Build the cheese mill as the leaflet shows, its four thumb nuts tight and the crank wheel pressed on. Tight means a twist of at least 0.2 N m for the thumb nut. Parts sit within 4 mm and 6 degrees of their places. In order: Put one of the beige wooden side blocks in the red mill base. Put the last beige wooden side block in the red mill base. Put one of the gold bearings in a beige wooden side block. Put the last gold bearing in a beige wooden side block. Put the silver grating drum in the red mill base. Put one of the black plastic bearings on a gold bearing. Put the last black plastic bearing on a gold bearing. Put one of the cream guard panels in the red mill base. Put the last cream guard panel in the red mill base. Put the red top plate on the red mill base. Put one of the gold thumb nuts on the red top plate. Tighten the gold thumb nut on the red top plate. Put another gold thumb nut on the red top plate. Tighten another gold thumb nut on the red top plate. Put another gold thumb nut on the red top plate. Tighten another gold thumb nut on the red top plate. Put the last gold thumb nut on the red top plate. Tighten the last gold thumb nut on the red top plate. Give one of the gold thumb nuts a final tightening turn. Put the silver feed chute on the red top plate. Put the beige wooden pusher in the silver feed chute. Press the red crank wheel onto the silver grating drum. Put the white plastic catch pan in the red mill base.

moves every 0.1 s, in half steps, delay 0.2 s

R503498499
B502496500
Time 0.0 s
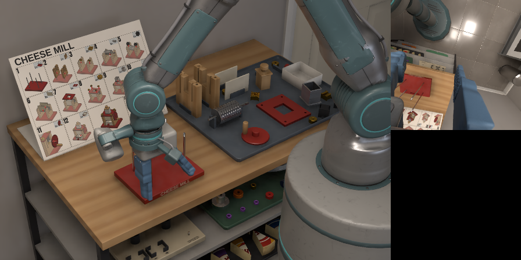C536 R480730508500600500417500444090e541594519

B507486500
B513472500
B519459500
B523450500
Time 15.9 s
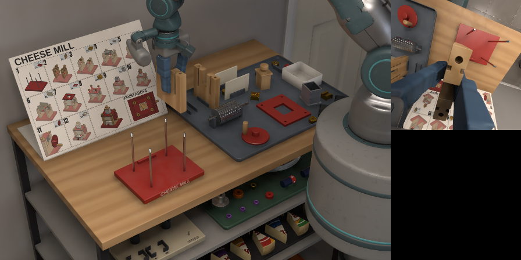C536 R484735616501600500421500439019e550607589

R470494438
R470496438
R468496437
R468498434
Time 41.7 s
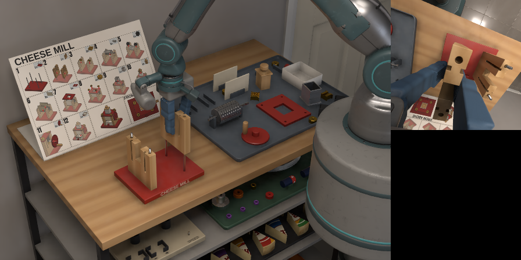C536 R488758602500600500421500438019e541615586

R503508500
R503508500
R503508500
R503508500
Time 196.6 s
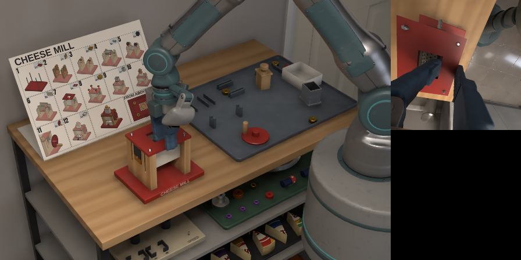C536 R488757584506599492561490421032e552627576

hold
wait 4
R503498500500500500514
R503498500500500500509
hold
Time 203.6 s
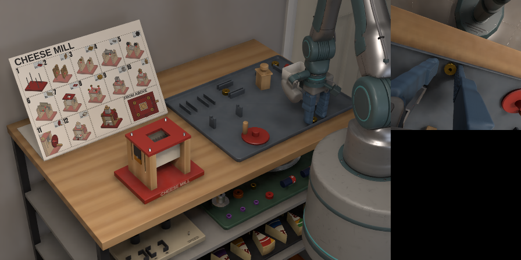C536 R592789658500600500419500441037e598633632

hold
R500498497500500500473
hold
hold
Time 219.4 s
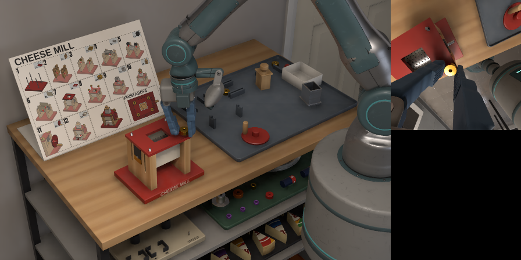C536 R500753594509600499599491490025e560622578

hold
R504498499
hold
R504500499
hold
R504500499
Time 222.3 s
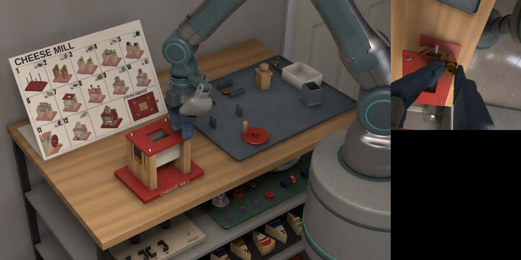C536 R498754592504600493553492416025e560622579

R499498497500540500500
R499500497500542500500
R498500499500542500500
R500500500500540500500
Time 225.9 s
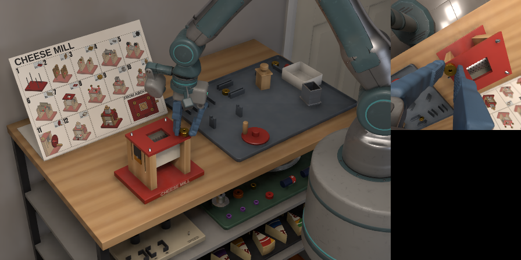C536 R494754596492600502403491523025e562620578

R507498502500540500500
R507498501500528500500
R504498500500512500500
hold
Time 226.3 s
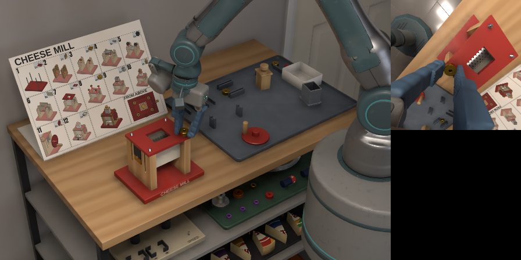C536 R494754597492600504412491548025e562620578

hold
R504500500500500500514
R504500500500500500510
hold
hold
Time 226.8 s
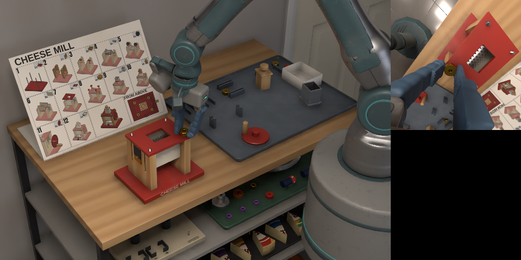C536 R494754597492600504413491549040e562620578

R503498498
R502498499
R498498501502494499500
R497498499499482498500
R498496497499470498500
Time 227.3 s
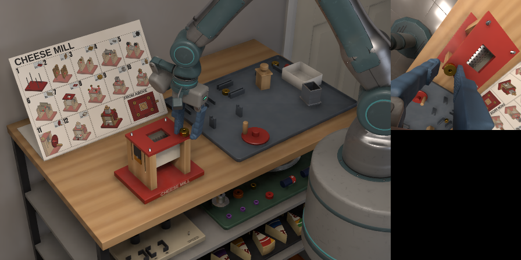C536 R494754597493600504413492549035e562620578

R500496496500464500500
R499496494500462500500
R500498494499462498500
R500498494499462498500
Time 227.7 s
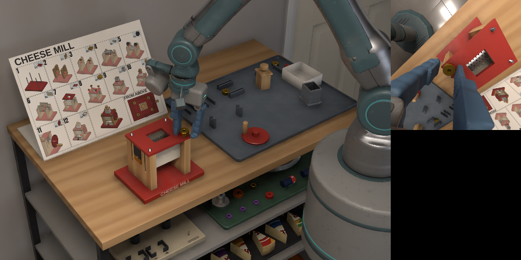C536 R493754597493600502405493529035e561621578

R501498494500464500500
R503498493500464500500
R504498494500464498500
R502498494500464498500
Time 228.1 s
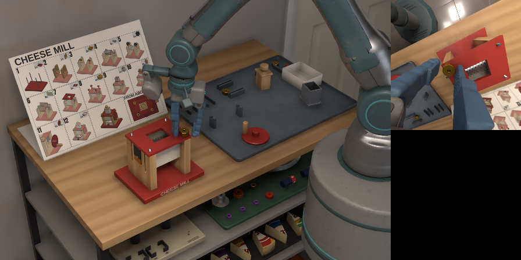C536 R493754596494600500400494503035e561621578

R502498494500464498500
R505498495500464500500
R505498495500464500500
R505498495501464498500
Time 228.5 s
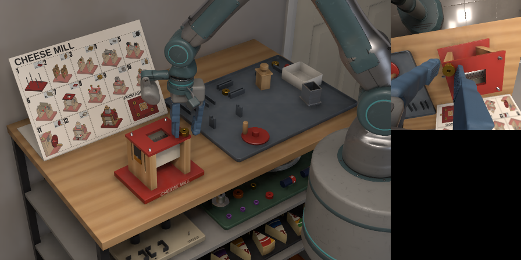C536 R493755594495600499403495476035e560621578

R504498493501462498500
R505498493501462498500
R505496494501464498500
R505496496501464498500
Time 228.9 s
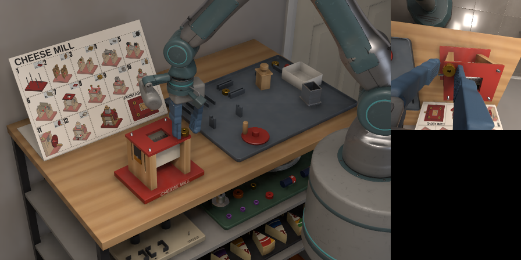C536 R493755593497600498413496451035e560622578

R506498495500464500500
R508500496500464500500
R507498495501464499500
R507498496501464499500
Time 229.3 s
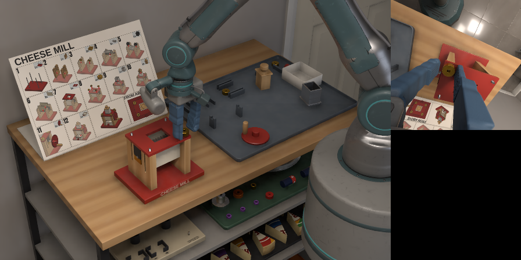C536 R494755592498600498429497430035e560622577

R506498495502464499500
R506498495500464500500
R507498496500464500500
R508498498503464501500
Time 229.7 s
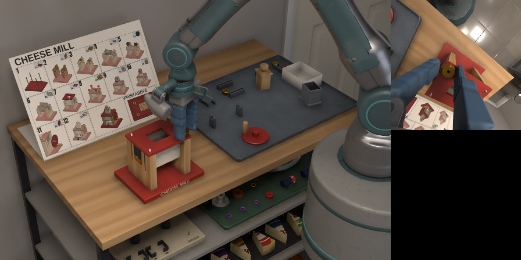C536 R495755592499600499450499414035e559622577

R508498498503464501500
R508498499502464499500
R509498502502464499500
R509498504502468500500
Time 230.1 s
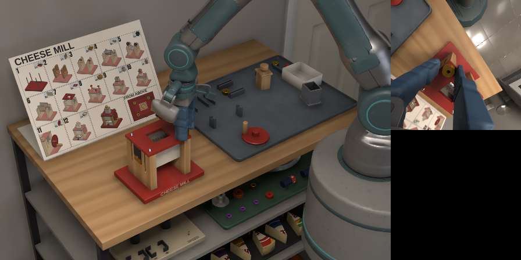C536 R496755591499600500474499403035e560621576

R507498503500482500500
R504498502500494500500
hold
hold
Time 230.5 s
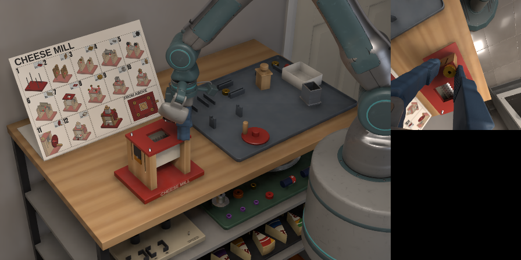C536 R497755592500600500492500400035e560621577

hold
R504498502500500500465
hold
R502498500
hold
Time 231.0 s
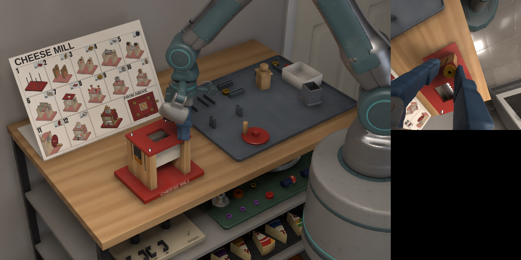C536 R497755592500600500492500400025e560621577

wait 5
R504498500500500500500
hold
hold
hold
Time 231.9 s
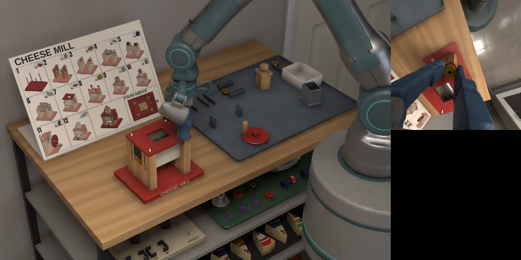C536 R497755592500600500492500400025e560621577

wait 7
R502498498500504500500
R502498498500516500500
R504498498500526500500
R504496500500532500500
R504496499500534500500
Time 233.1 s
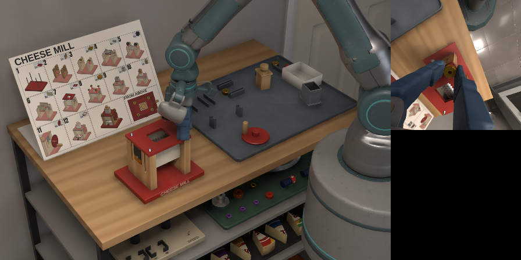C536 R496755592500600500483500402025e560621577

R504496499500534500500
R504496499500532500500
R504496500500532500500
R504496500500532500500
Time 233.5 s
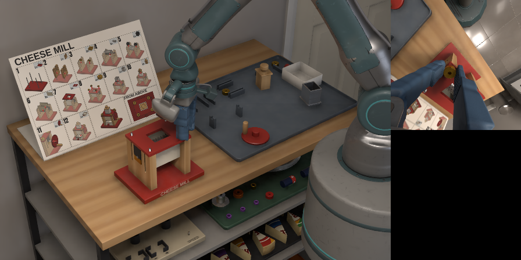C536 R496755592500600500460500408024e560621577

R503496501500534500500
R504496502500534500500
R506496501500532500500
R504496502500532500500
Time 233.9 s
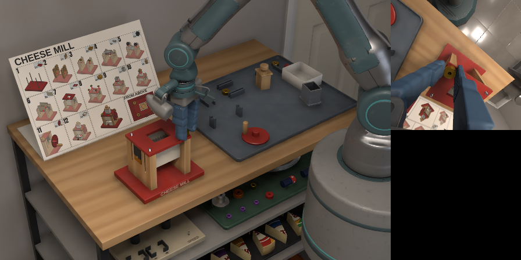C536 R495755592500600499440499420024e560621577

R503496500500534500500
R503496500500534500500
R504496501500532500500
R503496500501532498500
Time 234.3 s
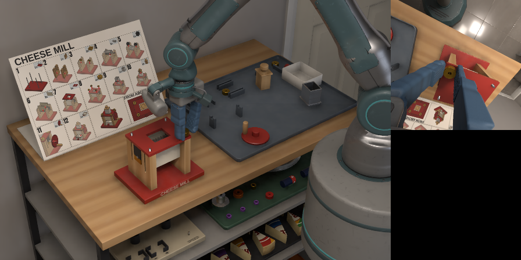C536 R495755593499600499423499436024e560621577

R503496500501534498500
R504496498500530500500
R504496498500518500500
hold
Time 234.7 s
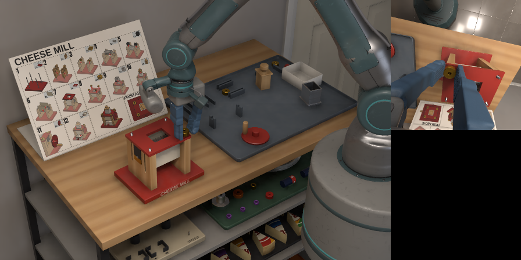C536 R494755593499600500411499454024e559622577

hold
R506496496500502500500
R505496498500524500500
R504496502500554500500
R503496503500576500500
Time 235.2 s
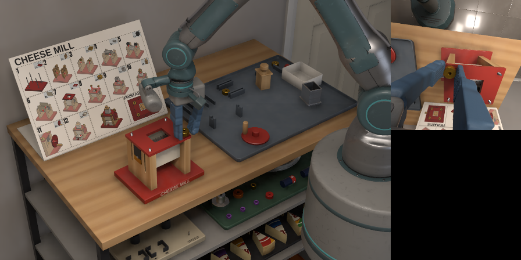C536 R494755593499600500409499458024e559622577

R505496504500582500500
R506496503500582500500
R504496502500582500500
R504496501500582500500
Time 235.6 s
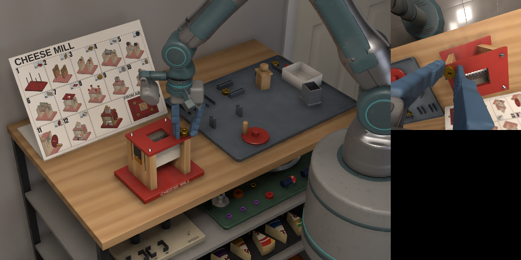C536 R494755595499600500400499509024e559622578

R507496502500582500500
R505496502500582500500
R506496501500582500500
R508496500500582500500
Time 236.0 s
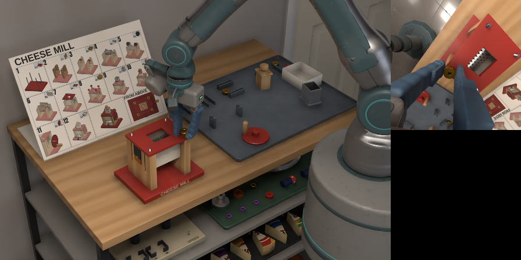C536 R494755596499600501422499562024e559622578

R507496501500582500500
R504496500500558500500
R503496499500528500500
hold
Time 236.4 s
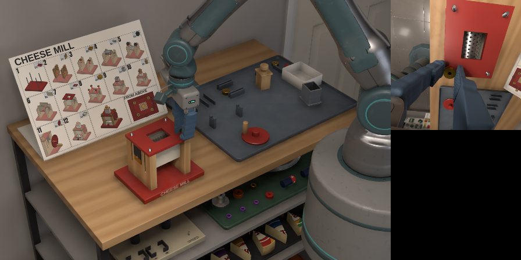C536 R495755598500600501468499595024e559622579

hold
R502498499500500500515
hold
hold
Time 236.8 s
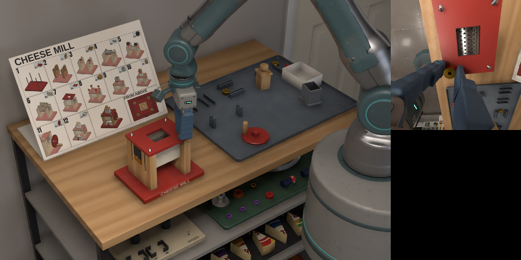C536 R495755598500600501473499596024e559622579

hold
hold
R502498499
hold
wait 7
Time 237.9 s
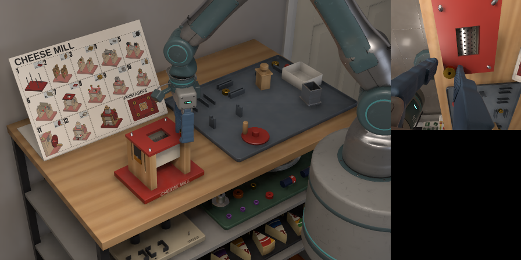C536 R495755598500600501473499596039e559622579

R502496499
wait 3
R503496497500488500500
R506496493500466500500
R508496488500448500500
R510496487500442500500
R514498487500440500500
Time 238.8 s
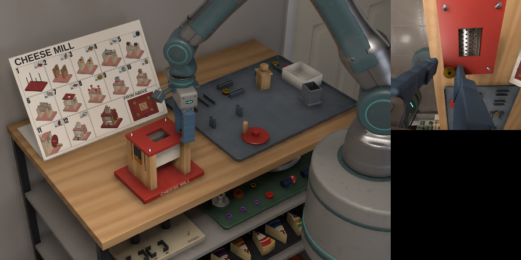C536 R495755598500600501459498591039e560622579

R519498486498440499500
R504496498500522500500
hold
hold
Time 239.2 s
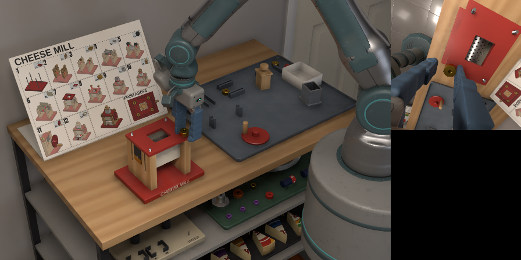C536 R495755597498600502428497569039e561621578

hold
hold
R504498498498516499500
R504498498498532499500
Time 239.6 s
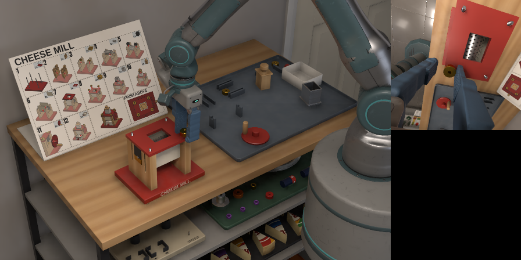C536 R495755597499600502444497583039e560621578

R506498499500540500500
R505498498500542500500
R505498498500542500500
R505498498500538500500
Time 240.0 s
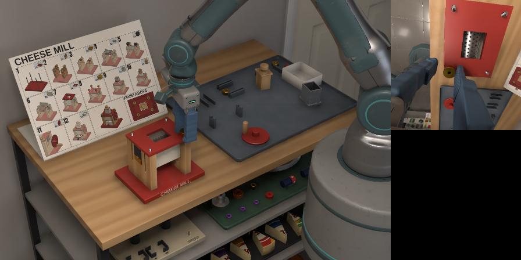C536 R495755597499600502463498593039e560622578

R505498497500524500500
hold
hold
R505498497500500500461
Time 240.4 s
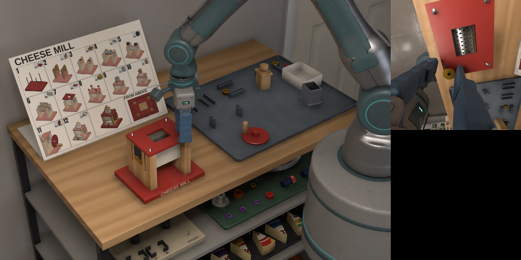C536 R495755598500600502484498599039e560622578

hold
R504498499
hold
hold
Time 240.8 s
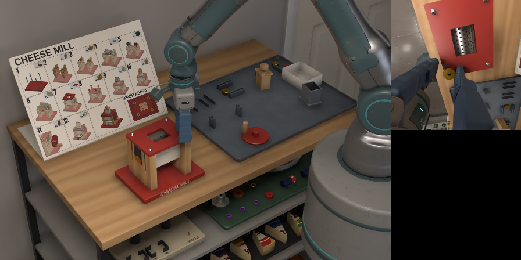C536 R495755598499600503484497599025e560622578

hold
hold
R502498500
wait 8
R504498499
hold
hold
hold
hold
